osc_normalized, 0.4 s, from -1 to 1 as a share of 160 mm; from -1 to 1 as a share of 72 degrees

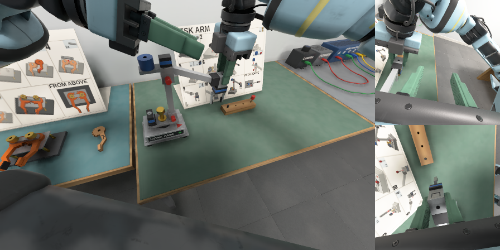R 580 -23 191, 0 0 -100, -89 -46 0, 28. L 440 52 321, 21 -89 -39, -94 -30 16, 53. Base. Head 11 52. Camera 218 14 399, 61 12 -79, 19 -98 0

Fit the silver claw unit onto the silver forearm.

[0.001, 0.003, 0.001, 0.000, 0.000, 0.000, 0.26, 0.000, 0.000, 0.000, 0.000, 0.000, 0.000, 0.04, 0.000, 0.000, 0.000, 0.000, 0.000]
